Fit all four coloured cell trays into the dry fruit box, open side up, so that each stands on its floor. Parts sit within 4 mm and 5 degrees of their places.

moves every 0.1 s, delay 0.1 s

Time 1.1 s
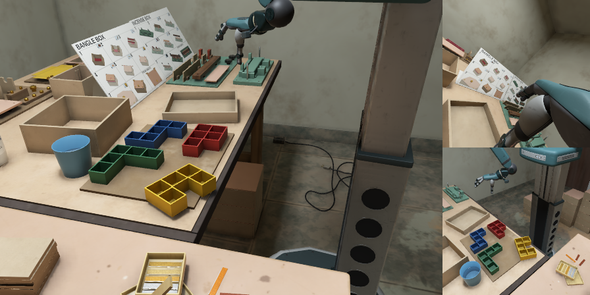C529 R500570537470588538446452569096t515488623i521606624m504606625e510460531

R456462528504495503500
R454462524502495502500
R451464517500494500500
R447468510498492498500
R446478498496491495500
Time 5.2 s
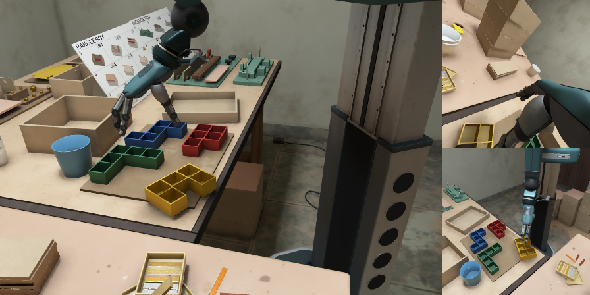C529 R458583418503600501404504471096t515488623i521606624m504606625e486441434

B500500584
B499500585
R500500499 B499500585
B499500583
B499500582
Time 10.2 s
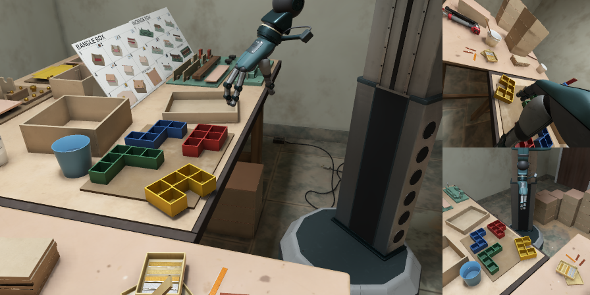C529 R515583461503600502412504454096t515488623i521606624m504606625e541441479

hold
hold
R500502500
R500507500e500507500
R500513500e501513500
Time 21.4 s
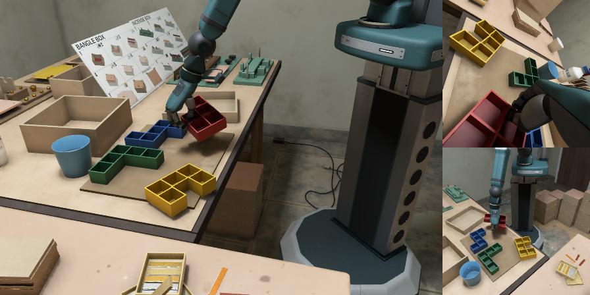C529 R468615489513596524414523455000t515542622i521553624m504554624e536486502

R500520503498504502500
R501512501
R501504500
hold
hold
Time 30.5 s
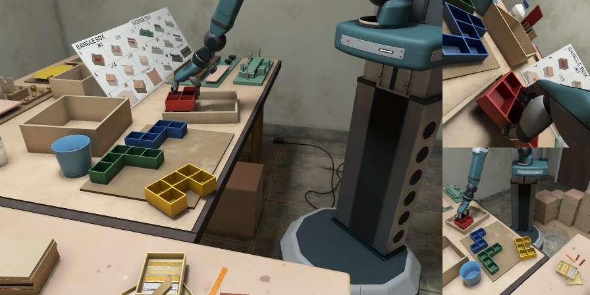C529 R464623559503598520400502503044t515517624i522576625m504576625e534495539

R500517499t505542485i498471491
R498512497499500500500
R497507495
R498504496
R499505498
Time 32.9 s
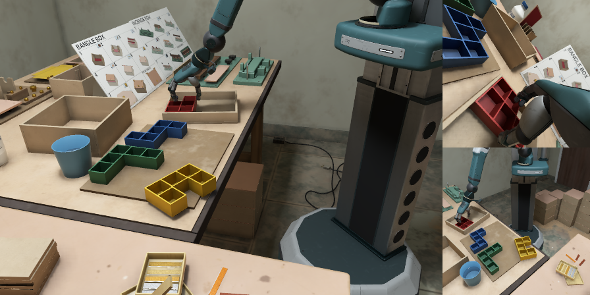C529 R463619558503598519400502504067t515506624i521588626m504588625e535492538

hold
R499499500
hold
R500500500
R500500497502497499500t500512500i500489500m500488500
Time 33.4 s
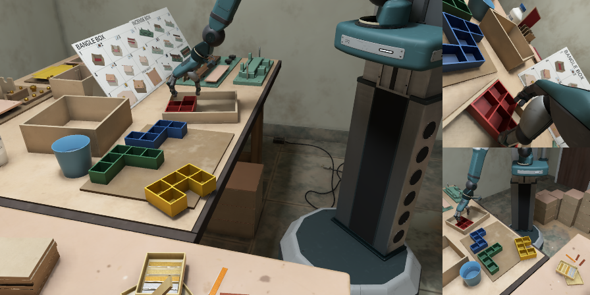C529 R463616558503598519400502504067t515506624i521588626m504588625e536489537

R498500493504491496500
R496500487507485494500t500511500i500489500m500488500
R495501481510479492500t500510500i500488500m500488500
R494501477512473490500t500509500i500487500m500488500
R494501475513469489500t500509500i500494500m500495500
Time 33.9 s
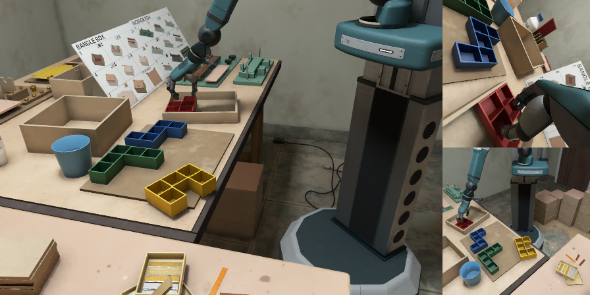C529 R461616553506595530402511483041t515518624i521575626m504574625e535490534

R494500473513468489500t500503500i500495500m500495500
R495500473513467489500t500504500
R496501474512466490500t500502499i500496499m500498499
R496501474512466491500t501512497i500491497m500496498
R496501474511466491500t500504499i500497499m500498500
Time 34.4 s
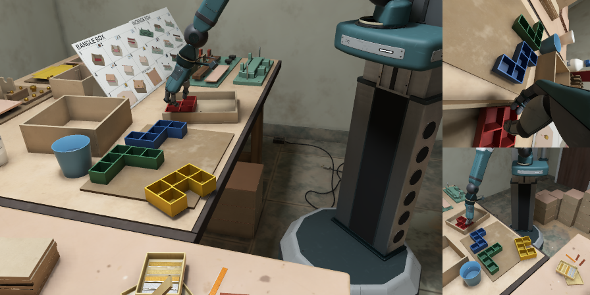C529 R458616540497584555433539436023t515527624i521565626m504565625e532492525

R496500473510466491500t501509498i500495499m500497500
R496500474510466491500t501512497i500493498m500496499
R496500476509466491500t499496501i500504501m500502500
R497500477508466491500m500503501
R496500477507466492500
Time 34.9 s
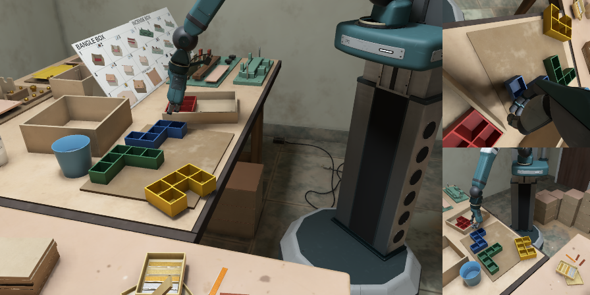C529 R455616527472575560491560421004t516539621i521556623m504561624e531495517

R496500477507466492500
R496500477506466492500t500498501
R496499479505466492500
R496499479504466492500
R496500481503468493500
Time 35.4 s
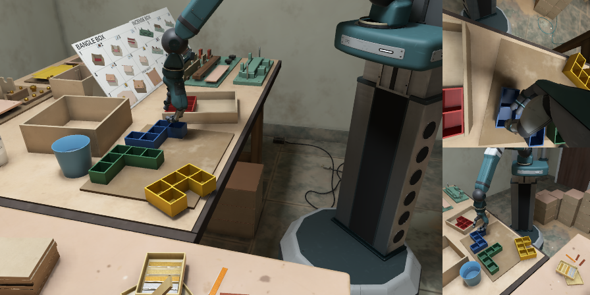C529 R452616513448574543548566442021t515529624i521564625m504564625e529499510

R495500483502472494500
R496500486501478495500
R497500489501483496500
R498499493500489497500
hold
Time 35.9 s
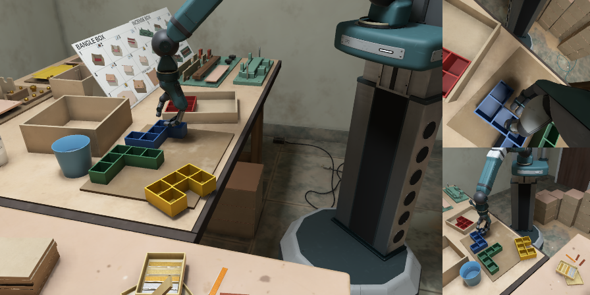C529 R450616503442580517576561477021t515528625i521564625m504564625e528505506

hold
hold
R500509500
R499518500
R499524500
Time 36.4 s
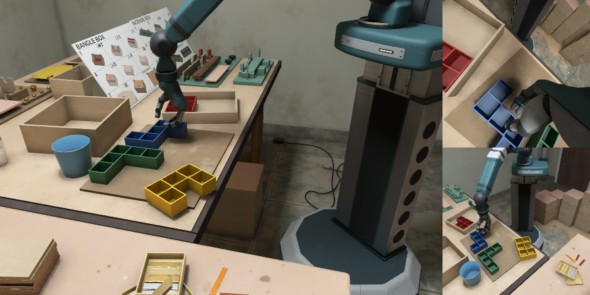C529 R450619503442580516577560478021t515528625i521564625m504564625e527508505

R499525501
R499522501
R500517500
R501509499
R500503499
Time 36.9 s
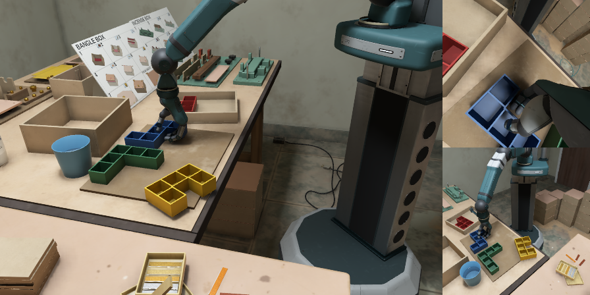C529 R449629503442580517577560478021t515528625i521564625m504564625e526516505

R500500500
hold
R500500500500500500500t500506500i500496500m500495500
R500500500
Rt500506500i500495500m500495500
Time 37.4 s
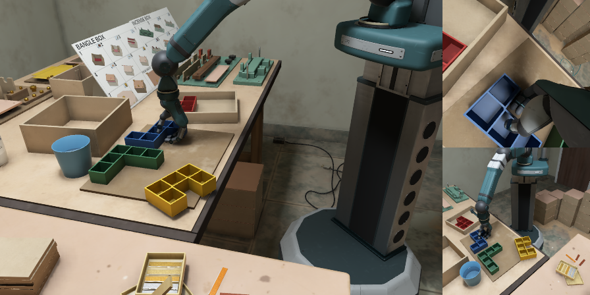C529 R449630503442580517577560478019t515529625i521564625m504564625e526517505

Rt500506500i500495500m500495500
Rt500501500i500495500m500495500
Ri500495500m500497500
Rt501503499i500499500m500498499
Rt502520493i500491496m501495497
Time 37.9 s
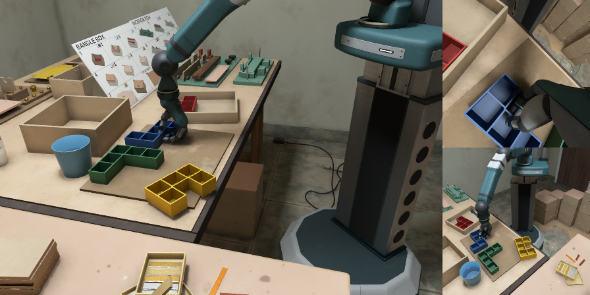C529 R449630503442580516577560478009t515533625i521557626m504557626e526517505

Rt504534485i499482491m501490495
Rt506542477i498475487m501486493
Rt506538479
R499501501t506535480
R499492501i498479489
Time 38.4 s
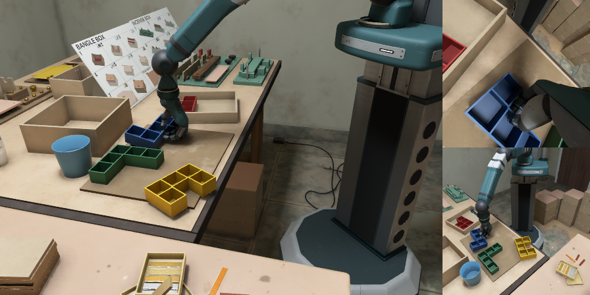C529 R450629503443580517577560478000t515540623i521553624m505555624e526516505

R499481500
R500467500
R501458499500503501500
R501463499500512500500t506533481i499477487m500488493
R500474498500522500500
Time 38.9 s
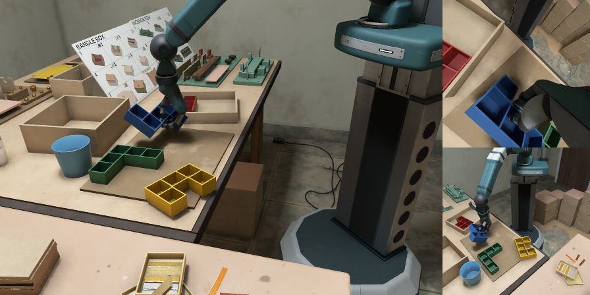C529 R450614503443580519576560475000t515542622i521554624m505554624e529503505

R498487498500529500500
R498496498500531500500
R498501498500531500500
R498501498500531500500
R498501498500532500500
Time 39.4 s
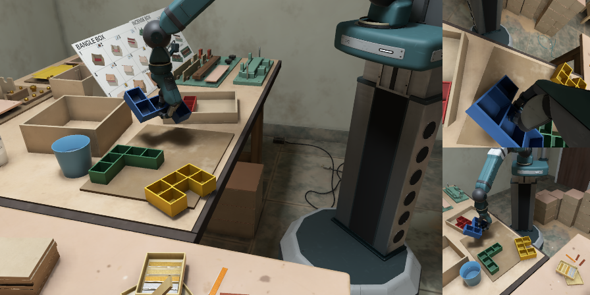C529 R450609503459580544555560442000t514542622i520554624m503554624e528505504

R498500499500532500500
R498501499500532500500
R497500500500532501500
R497500500500533501500
R498500501500533500500
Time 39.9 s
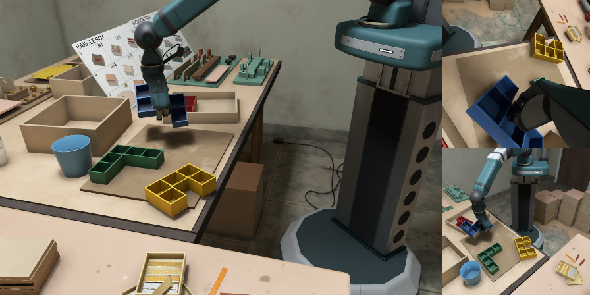C529 R450610503495580560506560420000t514542622i520554624m503554624e526514505

R498500501500533501500
R497500501499533503500
R494499501498530509500
R492500501496527516500
R492500501494524521500t506532482
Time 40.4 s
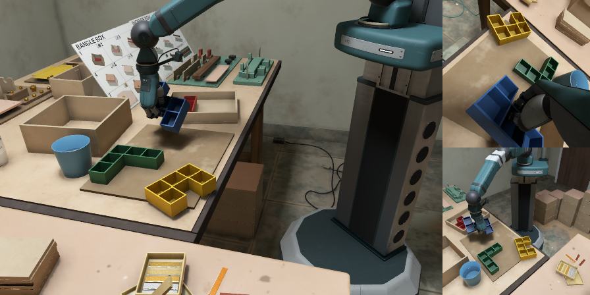C529 R448610503522583551454555430000t514542622i520554624m503554624e527510507

R492500501493522523500
R492500501491520524500
R492502501490519524500
R494509501490516520500
R495516500492511515500
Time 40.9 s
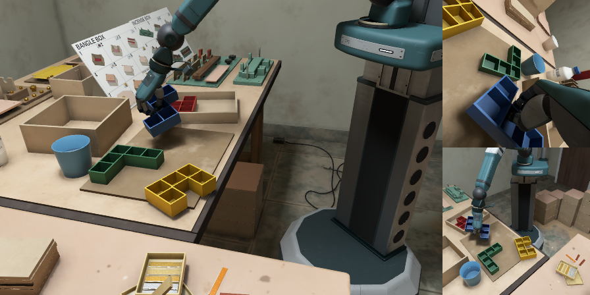C529 R443611503504594533416521450000t514542622i520554624m503554624e530497509

R497521500496505509500
R499520500
R501512500500500501500
hold
R500500500500500500500
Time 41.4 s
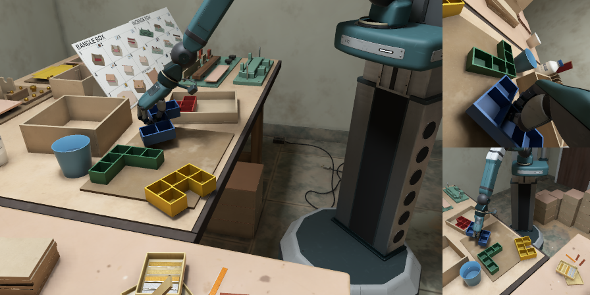C529 R442620503493596526409505458000t514542622i520554624m503554624e529501509

R500500500
R500501500
R501507500501499503500
R502514501502497506500
R502517501502498505500
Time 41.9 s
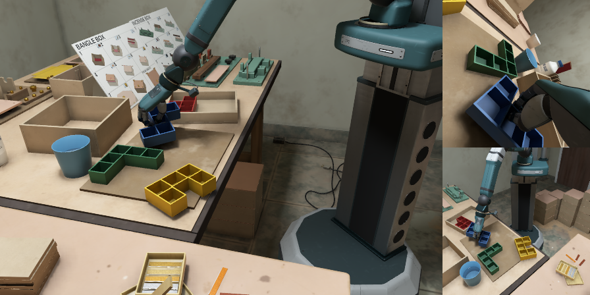C529 R442622503490596527410502457000t514542622i520554624m503554624e528502509

R501517501501499503500
R501516500
R501512500500500501500
R501507500
hold
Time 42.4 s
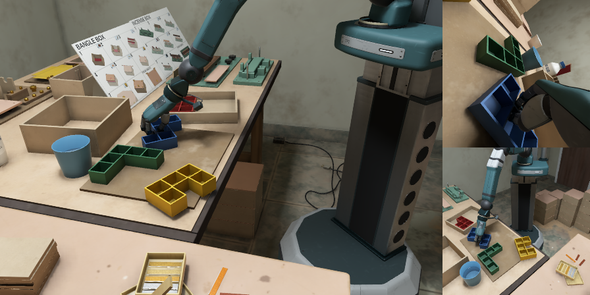C529 R442630503485595527410499455000t514542622i520553624m503554624e527509509

R500501501
hold
R500501501t504525488i499482491m502491495
Rt501509497i500494498m501497499
Rt500499500i499501500m500501500
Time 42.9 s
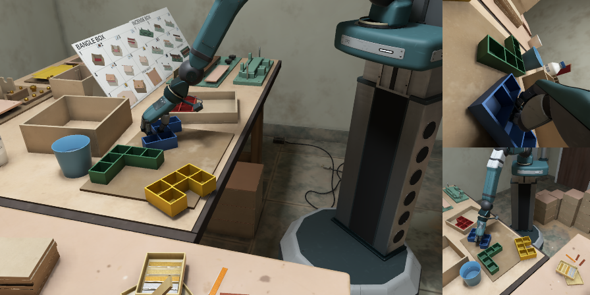C529 R442631503485595527410499455000t515542623i522553624m504554624e527509509

Rt499497500i498503500m499503500
Rt500496500i499505500m499505500
Rt500486500i500514500m499513500
Rt501487501i500514501m500512501
Ri501508501m501508501
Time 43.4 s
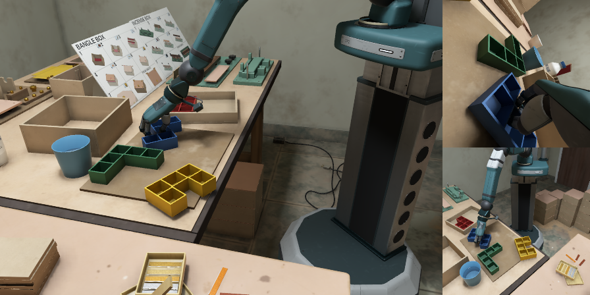C529 R442631503485595528411499455015t514533623i520563624m503563624e527509509

hold
hold
R500498500
R500490500
R500481500
R501473501
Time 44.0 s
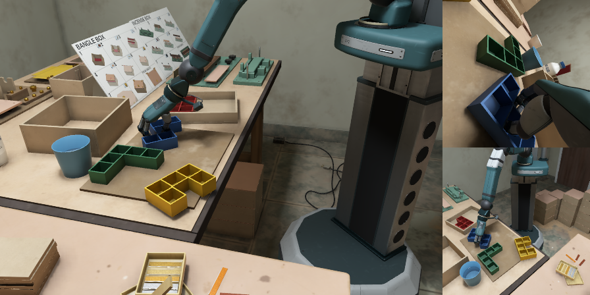C529 R442629503485595528411499455027t515525624i521568625m504568625e527508509

R504472503500500498500
R509481508500501496500
R512492510500502496500
R508499507
hold
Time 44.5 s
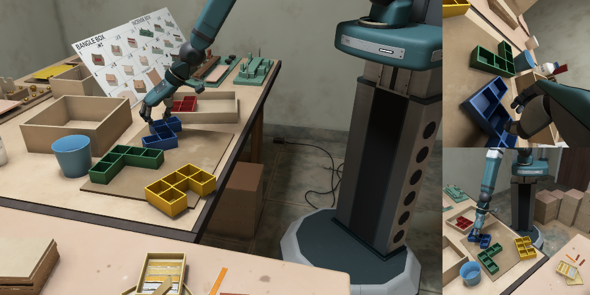C529 R446618506489595528410502457027t515525624i521568625m504568625e530497510

hold
R500500501
hold
hold
R501501499t500488500i500513500m500512500
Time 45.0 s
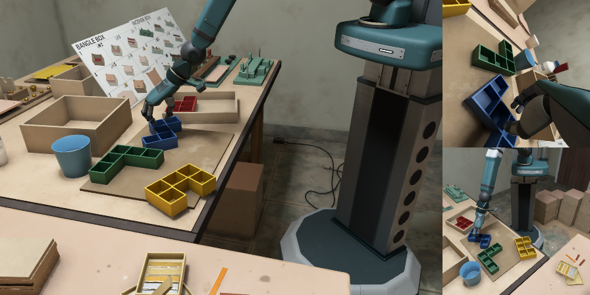C529 R446618507490595528410503457027t515525624i521568625m504568625e530497511

R501502498500499500500t500479500i500521500m500520500
R502505497t500481500m500519500
R503508498
R502514499
R500519499
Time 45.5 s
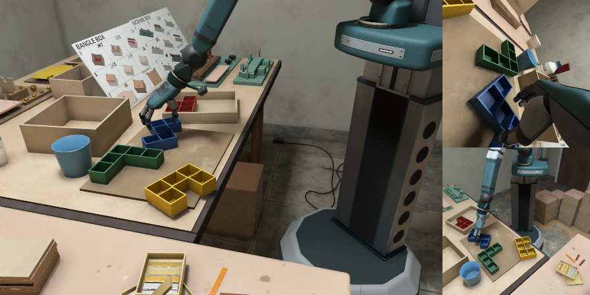C529 R447622506490595528410503456067t515506624i521588625m504588625e529499510

R499521499
R499518500
R500510500
hold
hold
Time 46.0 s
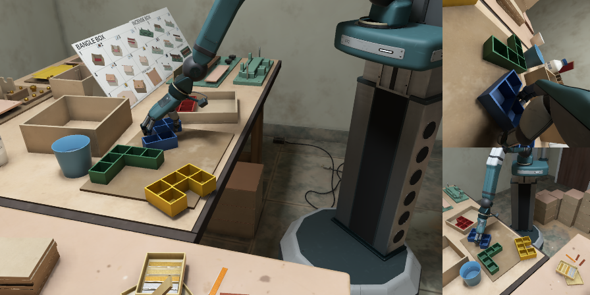C529 R447630506489595528410503456068t515505624i521588625m504589625e527505510

hold
R500500500
Rt500507500i500495500m500495500
hold
Ri500495500m500495500
Rt500505500i500495500m500495500
Rt500504500i500495500m500495500
Rt500504500i500495500m500495500
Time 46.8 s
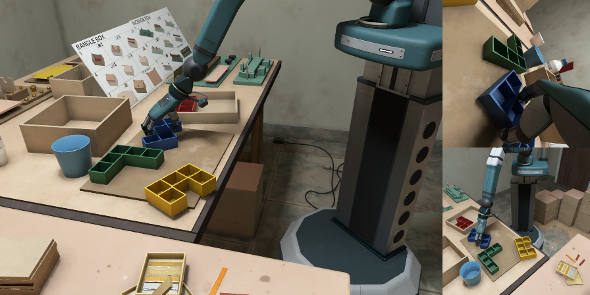C529 R447630506489595528410503456054t515512624i521582625m504582626e527505510

Rt500504500i500495500m500495500
Rt500504500i500495500m500495500
Ri500495500m500494500
Rt500507499m500498499
Rt502524495i500486497m501493497
Rt503538489i499477494m501489496
Rt504541486i499474492m501486496
Rt504542485i499472492m500484496
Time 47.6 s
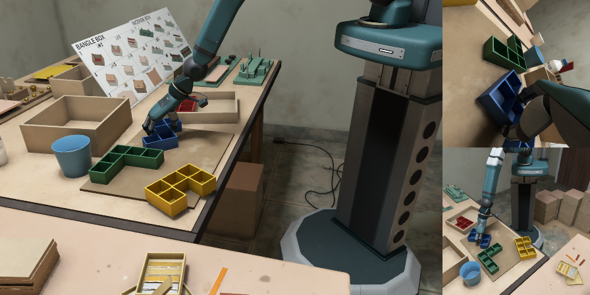C529 R447630505489595528410503456042t515518624i521575625m504576625e527505510

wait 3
R500490501
R501478502
R504468506
R509465512500502499500
R518476526500504499500
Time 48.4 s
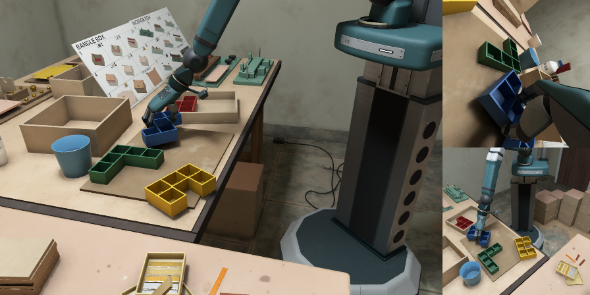C529 R448621507489595528410503456042t515518624i522575625m504576625e530498511

R526490539501506500500
R530498546501508500500
R531500547500509499500
R530500547500509499500
R529500547501509500500
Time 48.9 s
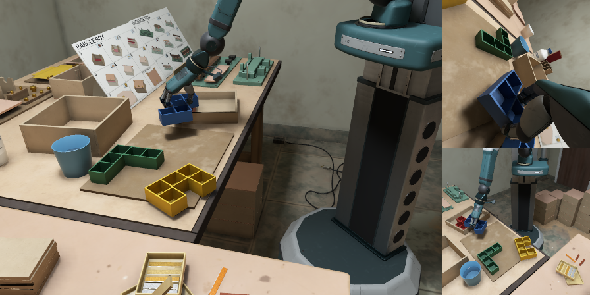C529 R463615529494595530405503469042t515518624i522575625m504576625e535485523

R527500548501509500500
R527500548501510499500
R529500549501510499500
R530500549501510499500
R528500544501509500500
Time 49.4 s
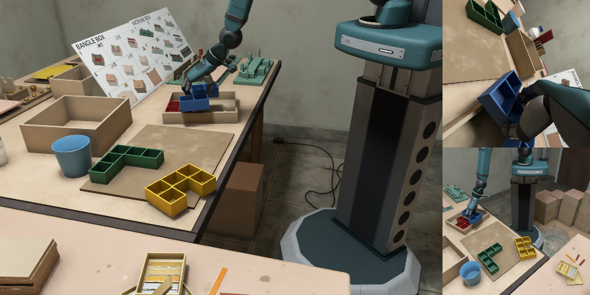C529 R477615551499595531401504485042t515518624i522575625m504576625e539482534

R524501538501508500500
R517504527500506500500
R511506517500504499500
R506504509
R502501504
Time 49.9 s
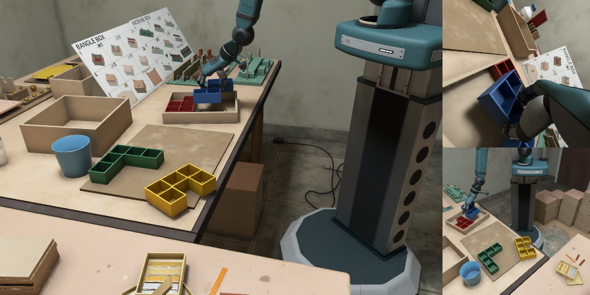C529 R488617568504595532400504498042t515518624i522575625m504576625e543482544

hold
hold
R500503500501500501500
R501506499501500502500
R501506499
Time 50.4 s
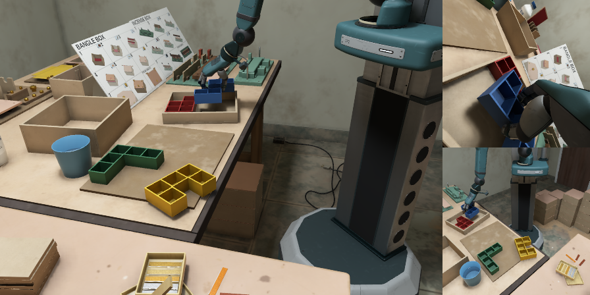C529 R488618569503595532400504499042t515518624i522575625m504576625e543483545

R500505500
R500507500
R500509500
R500506500
hold
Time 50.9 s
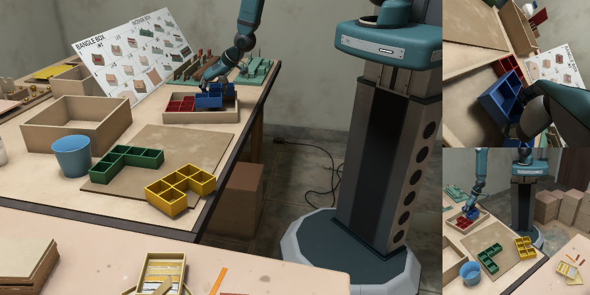C529 R488622569502595533400503499042t515518624i522575625m504576625e541486545

R501500500
hold
R500501500
R500508500
R500515500499501500500
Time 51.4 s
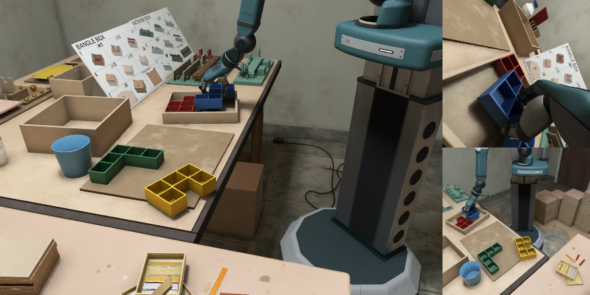C529 R489623569502594533400503499042t515518624i522575625m504576625e540487545

R499515502498503501500
R499511504498504501500
R500507502
R500505500
hold
